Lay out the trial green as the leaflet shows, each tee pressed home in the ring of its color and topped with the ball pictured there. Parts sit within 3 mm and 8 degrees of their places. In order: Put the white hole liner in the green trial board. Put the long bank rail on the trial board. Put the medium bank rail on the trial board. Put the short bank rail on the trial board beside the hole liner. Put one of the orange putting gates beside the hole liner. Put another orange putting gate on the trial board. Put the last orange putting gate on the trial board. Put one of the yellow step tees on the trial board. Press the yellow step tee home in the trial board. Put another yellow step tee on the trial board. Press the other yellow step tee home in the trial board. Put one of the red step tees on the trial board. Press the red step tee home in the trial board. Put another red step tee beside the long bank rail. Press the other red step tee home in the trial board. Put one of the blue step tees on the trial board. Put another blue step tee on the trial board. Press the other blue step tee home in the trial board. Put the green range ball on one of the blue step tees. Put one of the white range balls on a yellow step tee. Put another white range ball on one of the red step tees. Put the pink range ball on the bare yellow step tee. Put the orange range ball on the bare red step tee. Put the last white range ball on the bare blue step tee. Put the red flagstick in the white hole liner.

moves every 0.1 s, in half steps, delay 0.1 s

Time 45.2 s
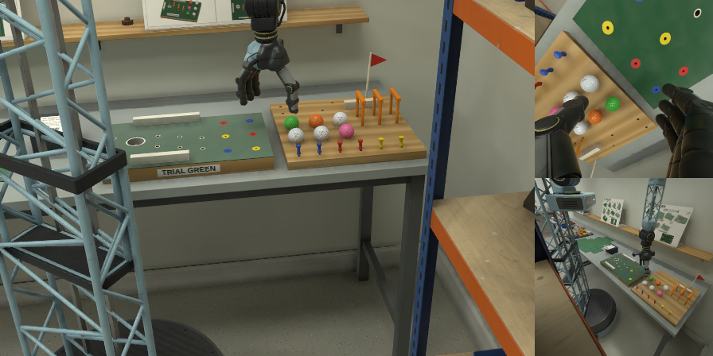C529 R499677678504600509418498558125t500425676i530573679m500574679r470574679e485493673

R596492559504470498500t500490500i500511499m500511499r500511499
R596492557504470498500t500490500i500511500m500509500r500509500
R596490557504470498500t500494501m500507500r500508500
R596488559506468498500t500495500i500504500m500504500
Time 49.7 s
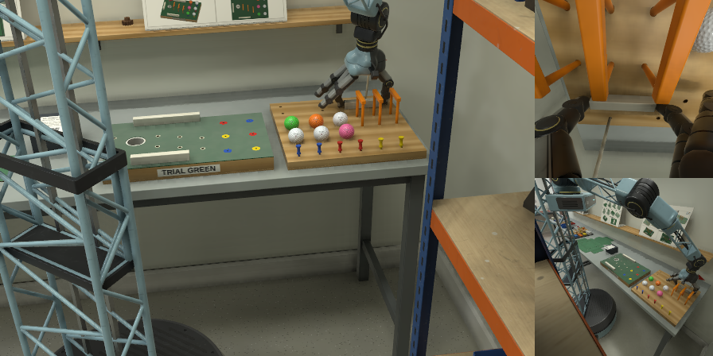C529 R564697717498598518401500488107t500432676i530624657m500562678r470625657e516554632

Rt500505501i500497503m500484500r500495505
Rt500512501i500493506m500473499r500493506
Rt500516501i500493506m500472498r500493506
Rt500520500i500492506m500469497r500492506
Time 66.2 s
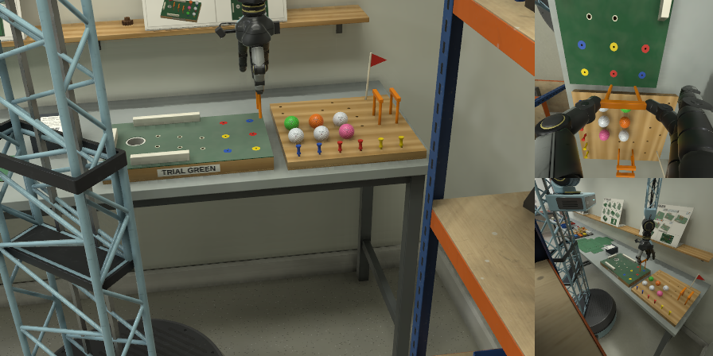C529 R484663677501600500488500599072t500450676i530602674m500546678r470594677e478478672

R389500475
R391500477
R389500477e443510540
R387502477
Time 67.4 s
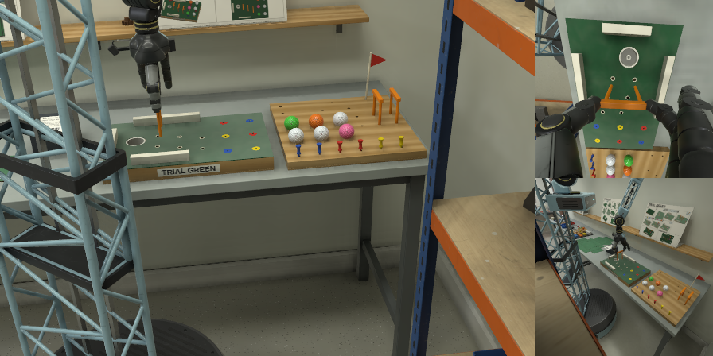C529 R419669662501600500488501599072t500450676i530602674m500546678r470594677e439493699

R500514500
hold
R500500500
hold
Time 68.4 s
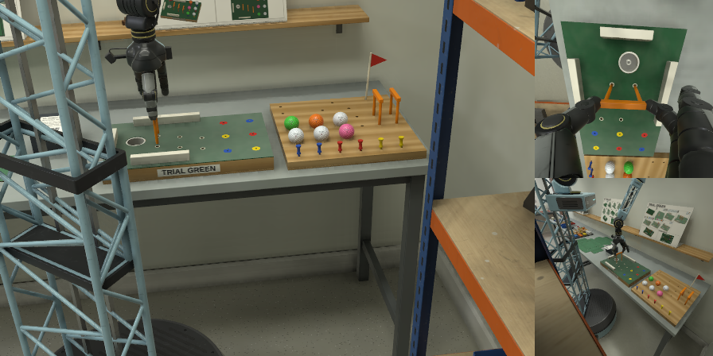C529 R418672662501600500488500599072t500450676i530602674m500546678r470594677e440496700

R502508500
R500510500
R500512500
R500512500
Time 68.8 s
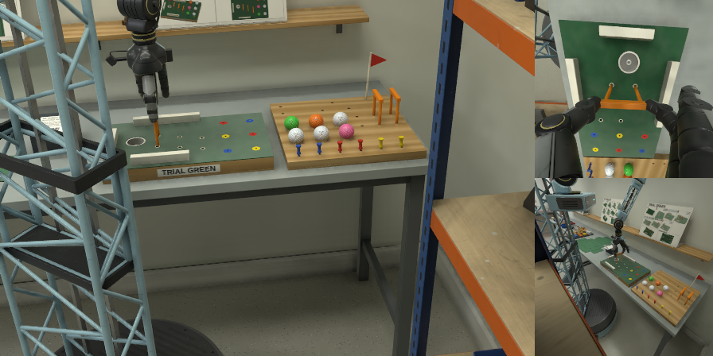C529 R418674662501600501488500599072t500450676i530602674m500546678r470594677e440497700

R500510500
R500510500e512514498
R500512500e514516498
R500512500e506516500
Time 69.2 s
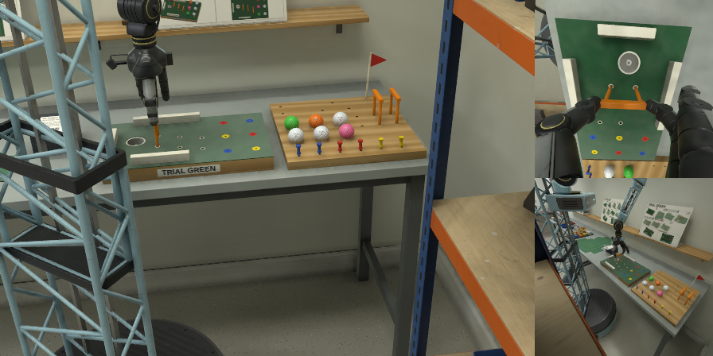C529 R418677663501600501488500599072t500450676i530602674m500546678r470594677e442501700

R500510500e500512502
R500510500e500512502
R500510500e500512502
R500512500e502512502
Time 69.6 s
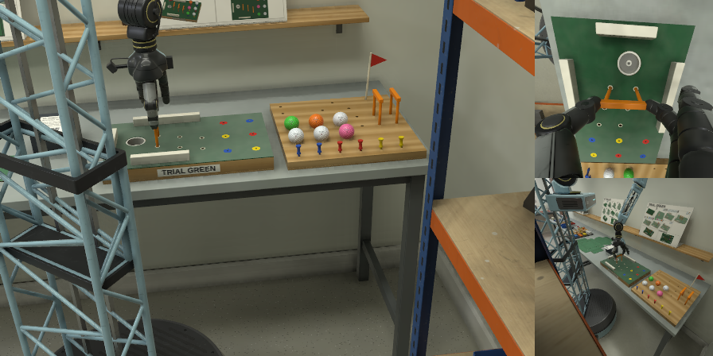C529 R418679663501600501488500599072t500450676i530602674m500546678r470594677e442503701

R500512500e502514502
R500512500e502512502
R500510500e502510502
R500510500e500510502
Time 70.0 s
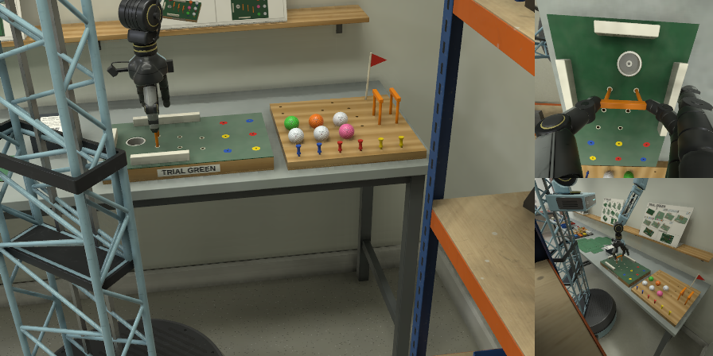C529 R418682663501600500488500599072t500450676i530602674m500546678r470594677e442506701

R500510500e500512502
R500510500e500510502
Re502506500
hold
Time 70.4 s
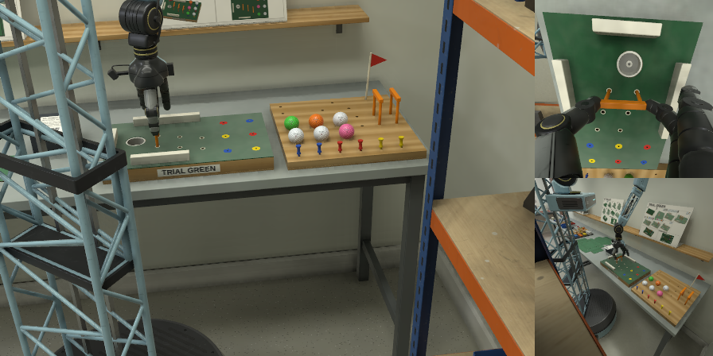C529 R418683663501600500488500599072t500450676i530602674m500546678r470594677e442508702

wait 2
R500500500t500508499i500503498m500488498
Rt500501500i500501500m500499500
Rt500499500m500501500
hold
Rt500499500m500501500
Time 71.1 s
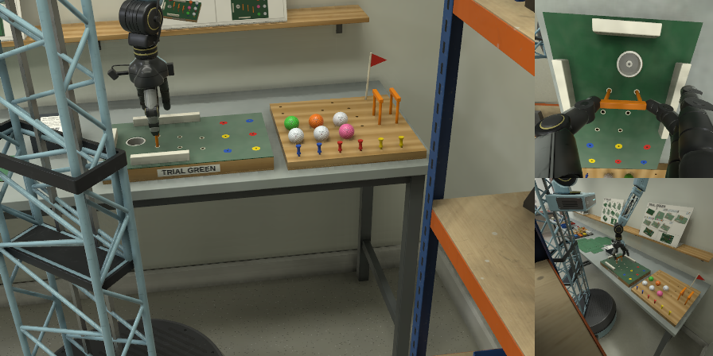C529 R418683663501600501488500599075t500449676i530602674m500547678r470594677e442508702

R500498500t500499500m500501500r500502499
R502488500t500495500i500505497m500506500r500507497
R506476500t500491500i500513491m500509500r500517491
R528466505i500515489m500509500r500518489
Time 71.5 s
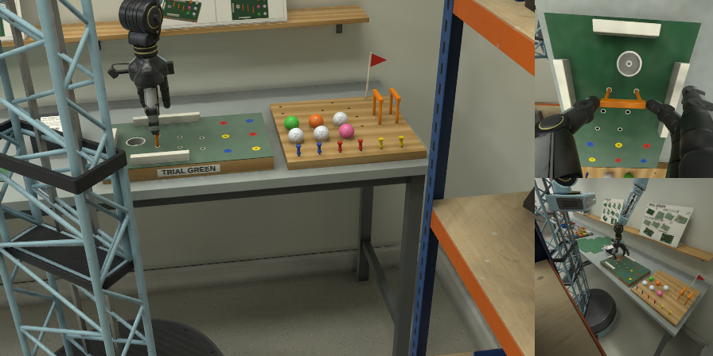C529 R419681663501600501488500599085t500444676i530607671m500552678r470602673e442505701

R554462512t500495500i500510493m500505500r500515490
R584468516t500499500i500511491r500513490
R602478519i500508493r500511491
R611486523
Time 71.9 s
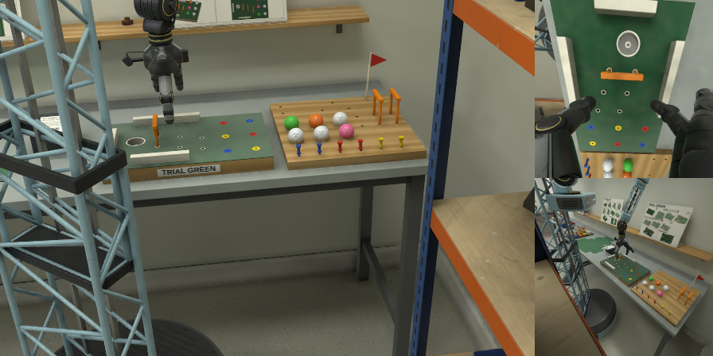C529 R431675665501600501488499599094t500440676i530620661m500557678r470618662e449497697

R613490525i500503497
R613492523r500502498
R613494523i500501499
R615494523500500500500
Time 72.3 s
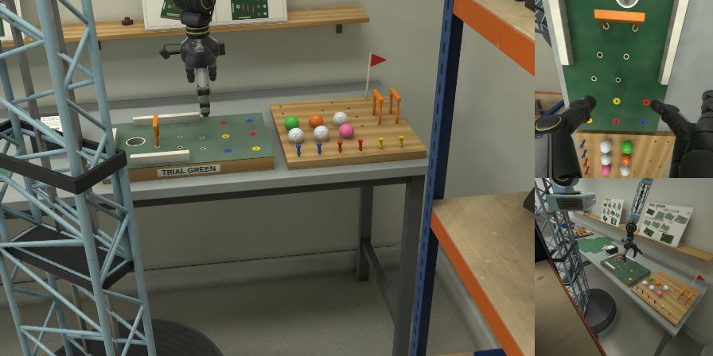C529 R454673670501600500488500599093t500440676i530624657m500557678r470624657e464490687

R613494523
R613494523
R613494525
R613496525
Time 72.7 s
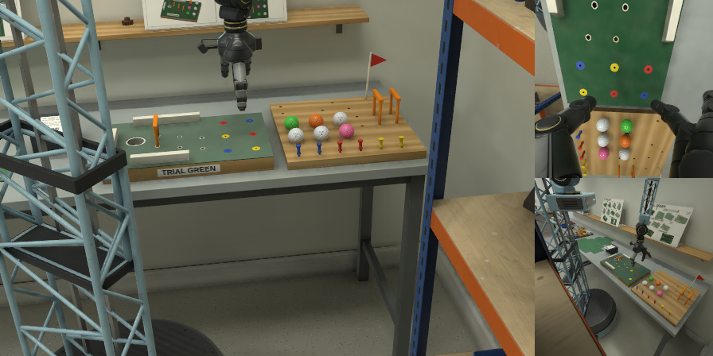C529 R481671676501600500488500599093t500440676i530624657m500557678r470624657e480486675

R613496523
R613494523
R613494523
R611494525
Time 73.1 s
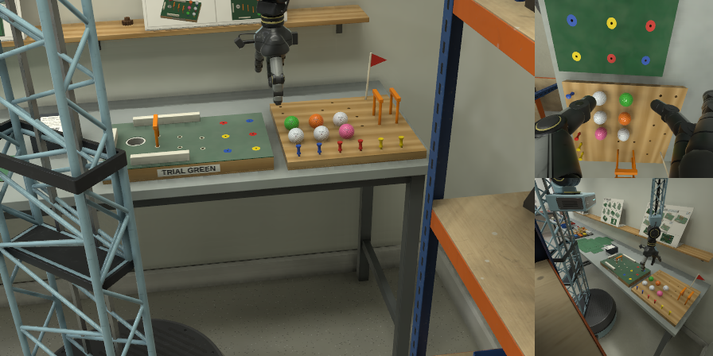C529 R502671680501600500488500599093t500440676i530624657m500557678r470624657e488487668

R611494525
R611494523500500500500
R611494521
R611494523
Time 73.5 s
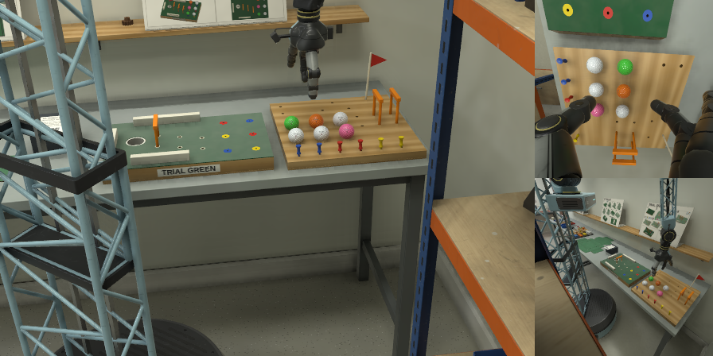C529 R528669686500600500488500599093t500440676i530624657m500557678r470624657e499492657

R613494525e531534473
R613498523
R613498523
R613504521
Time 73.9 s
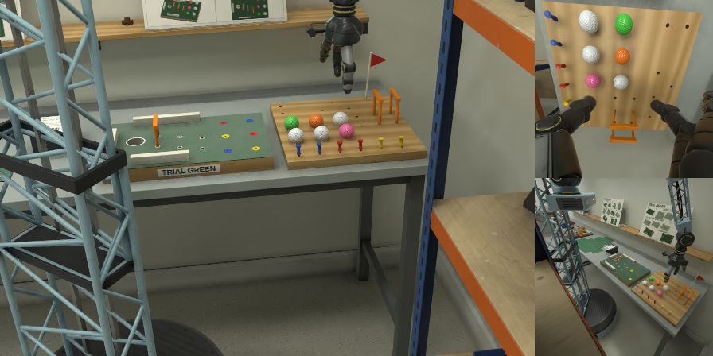C529 R552668691500600499488501599093t500440676i530624657m500557678r470624657e506501652

R609508521
R590520519
R564530514
R534534509
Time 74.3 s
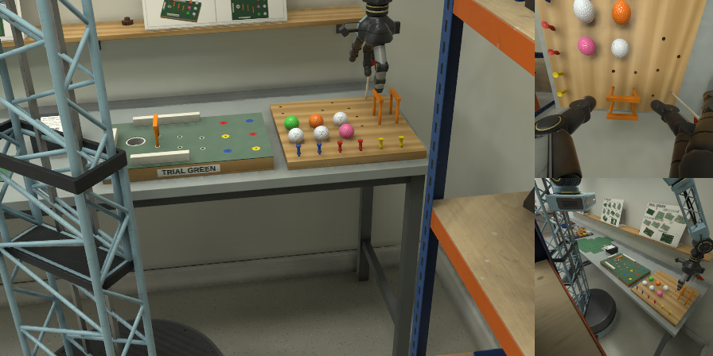C529 R571672695500600499488500599093t500440676i530624657m500557678r470624657e511516648

R510528504
R500516502
hold
hold
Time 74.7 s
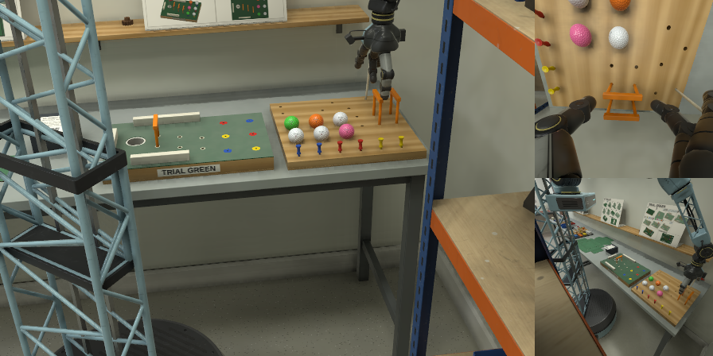C529 R572676695500600500488500599093t500440676i530624657m500557678r470624657e511521648

R498500500500500500500
hold
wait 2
R500506500
R500514500
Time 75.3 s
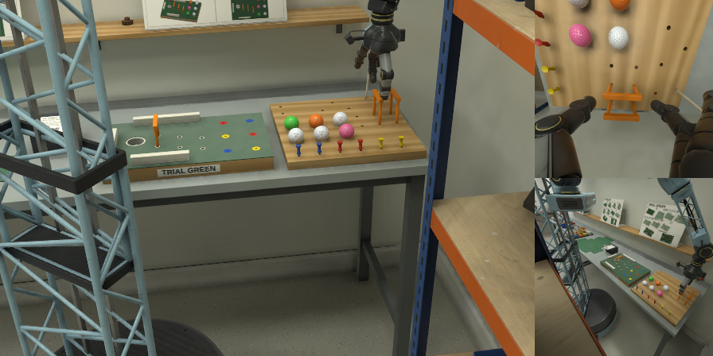C529 R572676695500600500488500599093t500440676i530624657m500557678r470624657e511521648

R498524500
R500528500t500501500m500498500
R498526500t500505500m500495500
R500518500t500508500m500491500
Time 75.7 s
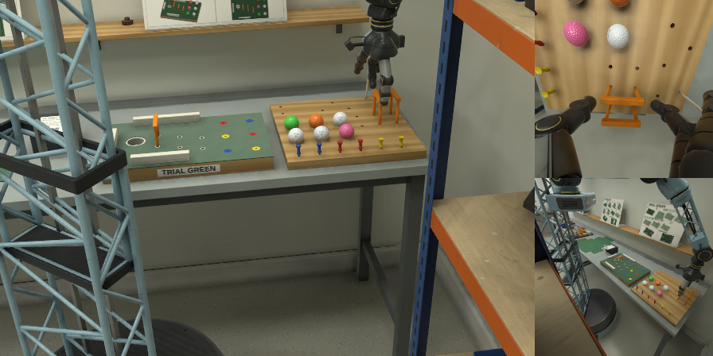C529 R572681695500600500488500599092t500441676i530624657m500556678r470624657e511525649

R500506500t500511500m500489500
Rt500510500m500489500
Rt500510500m500495500
R500500500t500502500m500496500r500500501
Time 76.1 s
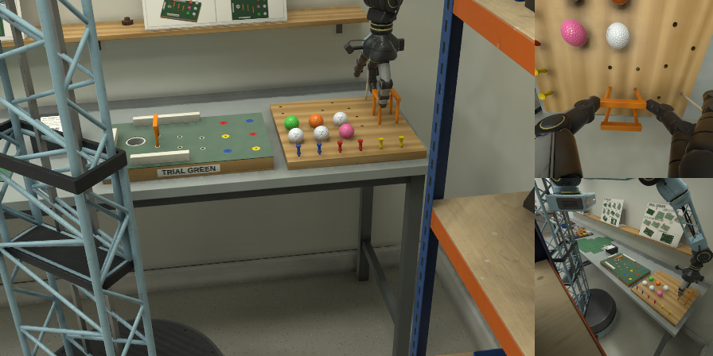C529 R572683695500600500488500599074t500450676i530624657m500547678r470624657e511527649

Rt500507499i500496504m500486498r500497503
Rt500512498i500493506m500477496r500493506
Rt500514498i500493506m500476495r500493506
R500500500t500516498i500492506m500475495r500492506
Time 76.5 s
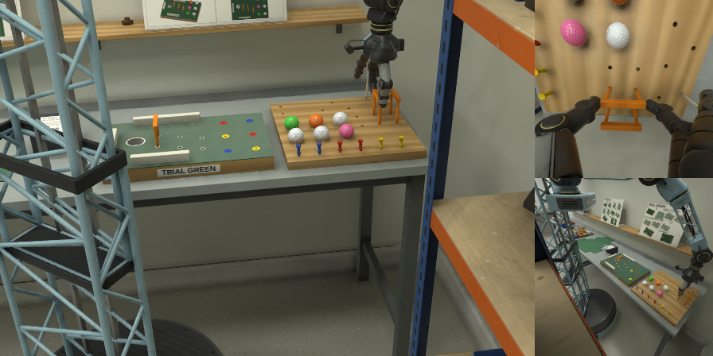C529 R572683695500600500488500599072t500450676i530619662m500546678r470619661e511527649

Ri500492506r500492506
Rt500516498i500492506r500492506
R500498500i500492505r500492505
R500488500i500492505r500492505
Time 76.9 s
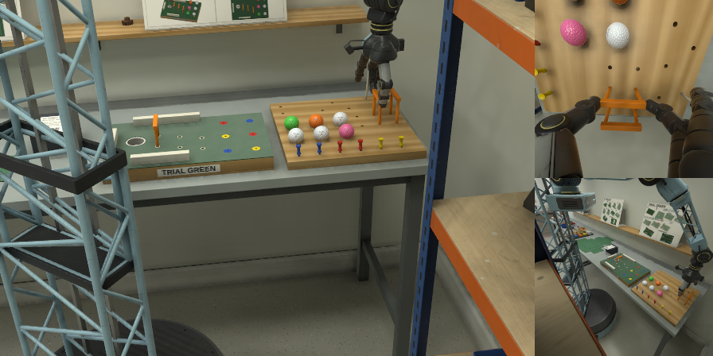C529 R572683695500600500488500599072t500450676i530610669m500545678r470610668e511527649

R500476500i500492505r500492505
R498458500i500492505r500492505
R492446498i500494503r500492504
R470436493
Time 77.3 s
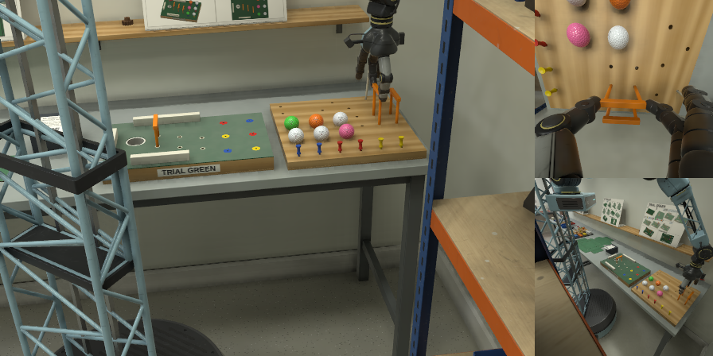C529 R572677695501600500488500599072t500450676i530601674m500545678r470601674e511522649

R442434484
R417446480i500497501r500497501
R401464473
R393482473
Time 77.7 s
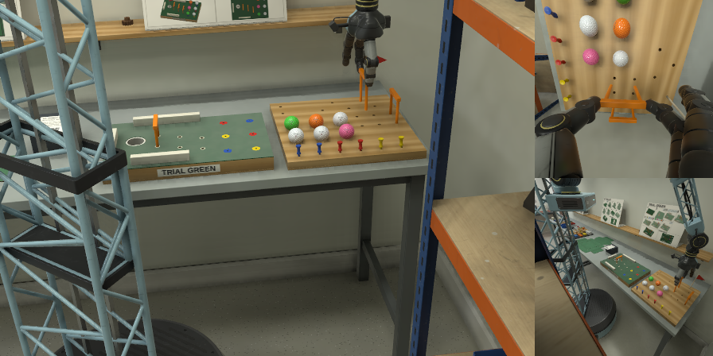C529 R556664691501600500488500599072t500450676i530596676m500545678r470595676e507499650

R393490473
R391496475
R389498473
R389498473
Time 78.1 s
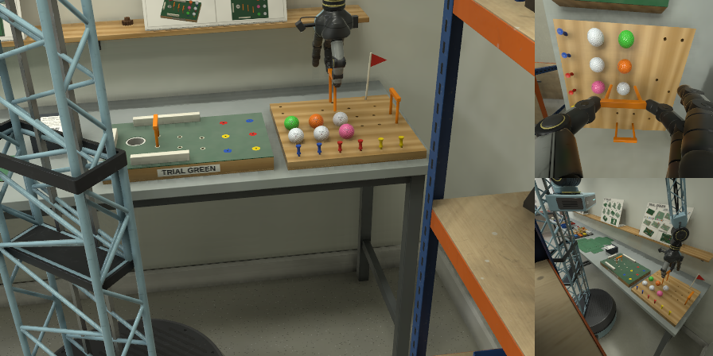C529 R533663686501600501488500599072t500450676i530596676m500546678r470595676e500487654

R391500473
R391500475500500502500
R389500473
R391498471
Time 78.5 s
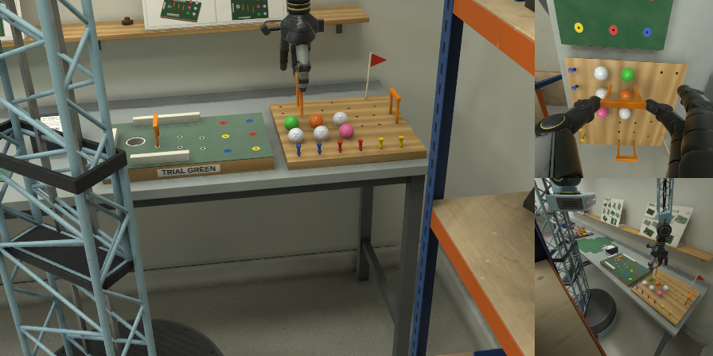C529 R510663680500600501488499599072t500450676i530596676m500546678r470595676e492481660

R391500471
R389500473
R389498475
R391500473
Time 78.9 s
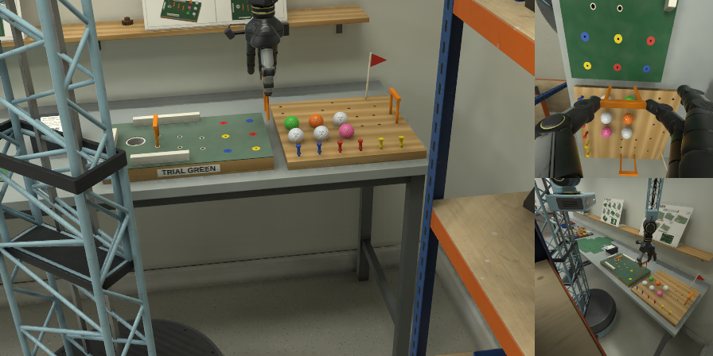C529 R490663675500600501488499599072t500450676i530596676m500546678r470595676e485478666

R391500471
R391500471
R393500475
R393502473e455514539
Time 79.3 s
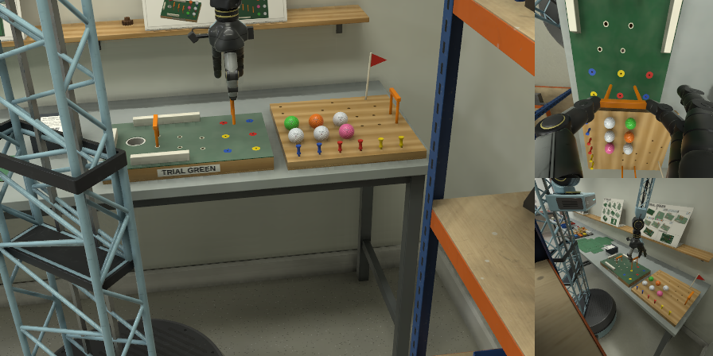C529 R465663668500600501488499599072t500450676i530596676m500546678r470595676e471478678

R393504473e455520539
R393508473e449526545
R397514475500498502500e445536548
R413526480e453548545
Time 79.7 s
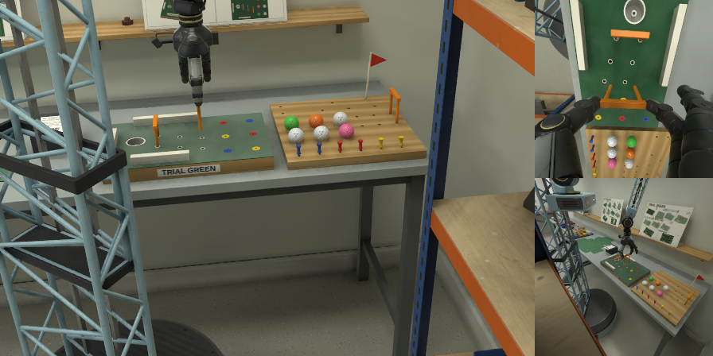C529 R445664663500600500488500599072t500450676i530596676m500546678r470595676e464481684

R438536486e469556535
R468536491
R490526496
R500514500
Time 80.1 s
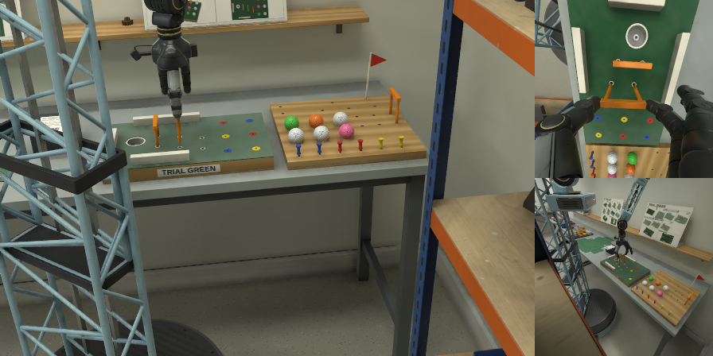C529 R434671661500600500487500599072t500450676i530596676m500546678r470595676e456493692

hold
hold
hold
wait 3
R500500498502502500500
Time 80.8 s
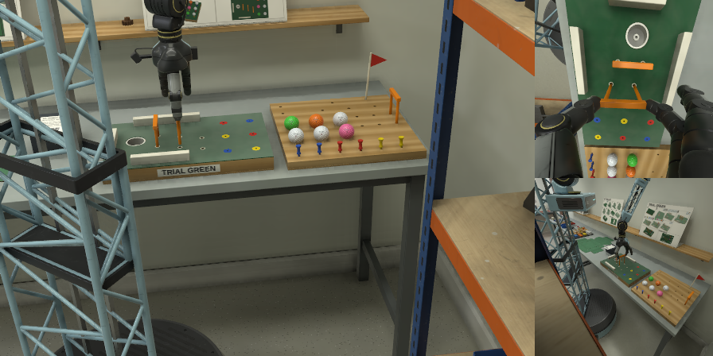C529 R434672661499600500487499599072t500450676i530596676m500546678r470595676e457494692

R500502498
R500506498502500500500
R498508500
R498510500
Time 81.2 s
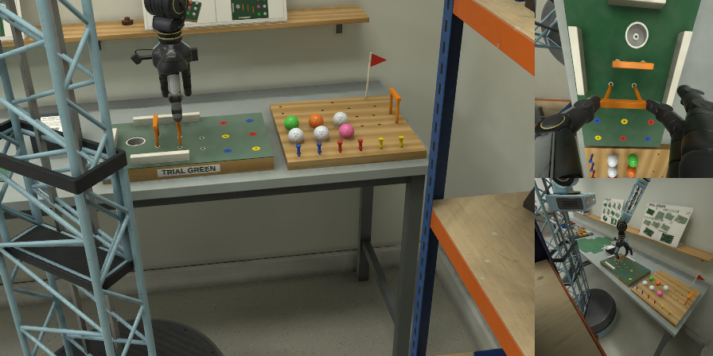C529 R434673661499600502488498599072t500450676i530596676m500546678r470595676e458495692

R500510498
R500512498
R500512500
R500510502
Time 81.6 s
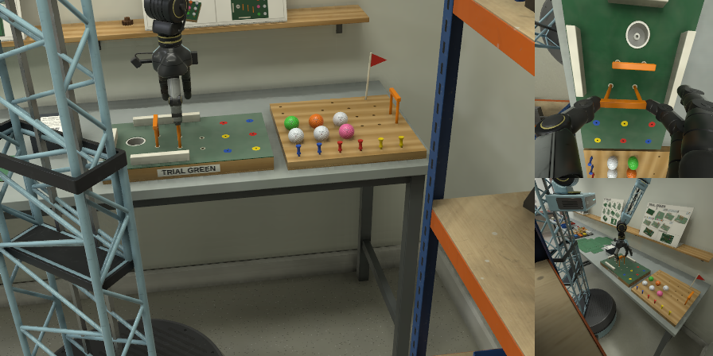C529 R434675660499600502488498599072t500450676i530596676m500546678r470595676e459497693

R500510500
R500512500
R500512500
R500512500
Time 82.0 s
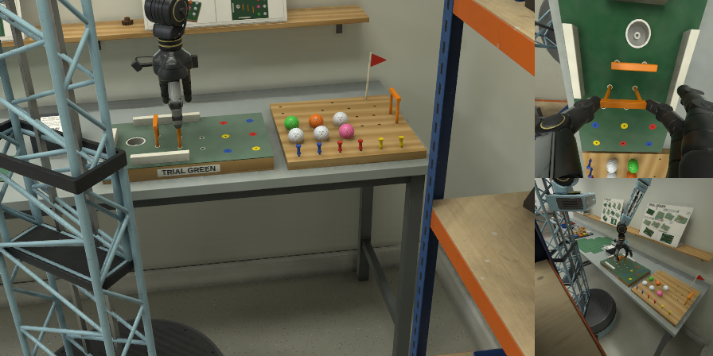C529 R434678661499600502488498599072t500450676i530596676m500546678r470595676e459500693

R500510500
R500510500
R500510500
R500512500
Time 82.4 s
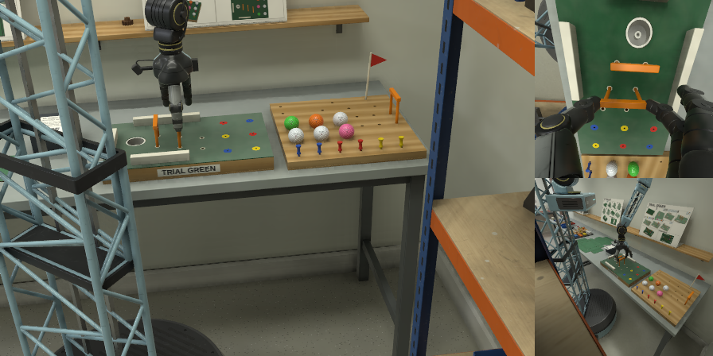C529 R434680661499600502488498599072t500450676i530596676m500546678r470595676e459503694

R500512500
R500512498
R500512498
R500508500
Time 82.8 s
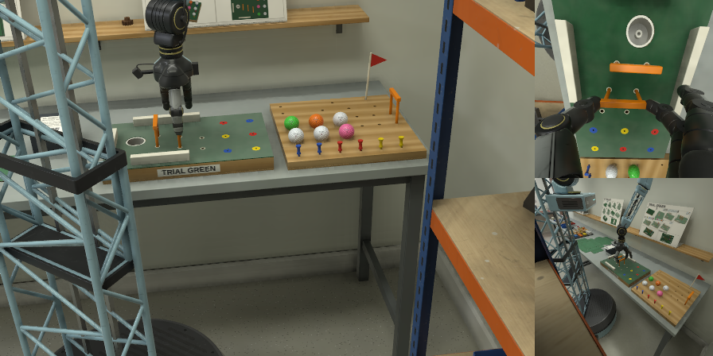C529 R434682660499600502488498599072t500450676i530596676m500546678r470595676e459505694

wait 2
Rt500508499i500499500m500488498
Rt500499500i500499500m500499500
R500498500i500501500m500501500
Ri500501500
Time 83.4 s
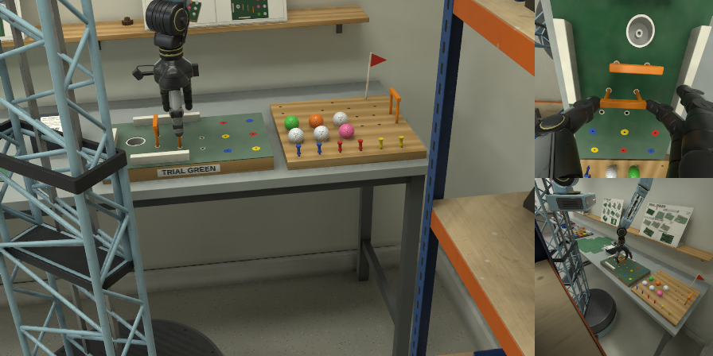C529 R434683660499600502488498599074t500449676i530595676m500547678r470595676e459506694

Rt500499500m500501500
hold
R500490500t500498501m500501500
R506478500t500498501m500501500
R526466505
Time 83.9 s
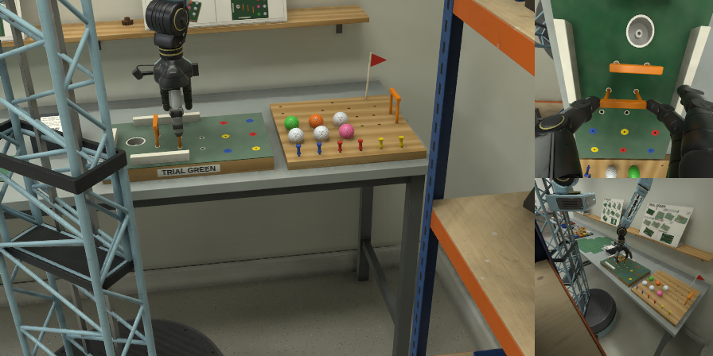C529 R434682661499600502488498599077t500447676i530596676m500548678r470595676e459505694

R552462509t500496500i500508496m500502500r500508496
R582466518t500493499i500517490m500506500r500517491
R601476523t500492499i500517490m500509500r500517490
R609484525t500493499i500516489m500507500r500516489
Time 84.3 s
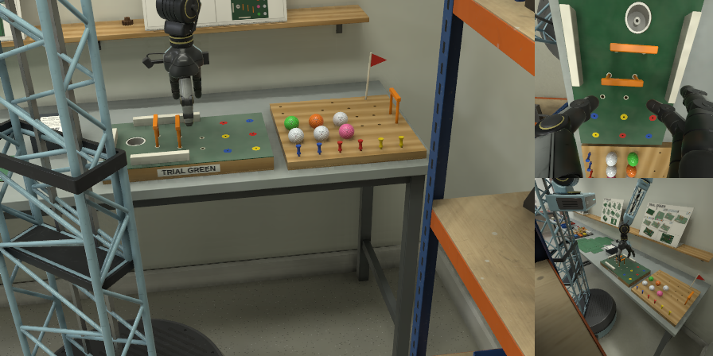C529 R446675663500600502488498599086t500442676i530607670m500552678r470606670e468493686

R611488527i500513490r500514490
R611492527i500510492
R609494527498502498500t500501500r500507495
R609496525t500502500
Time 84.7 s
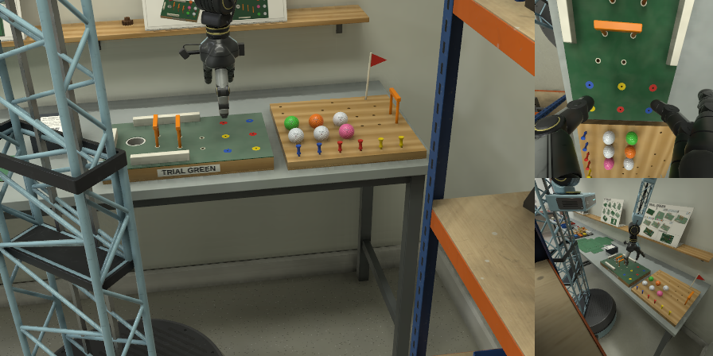C529 R469672669499600502488498599097t500437676i530623659m500557678r470623659e479488676

R607494525t500503500
R609494525t500503500i500501499r500502498
R611496525
R611496525
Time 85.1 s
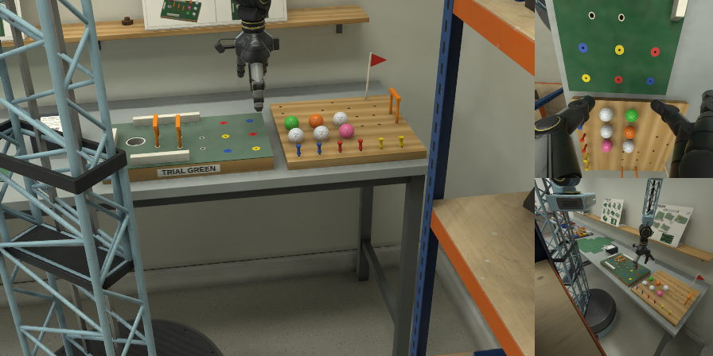C529 R492671674500600501488499599095t500439676i530624657m500557678r470623659e489487667

R611496527r500503497
R613496525
R613496525500500500500
R611494525
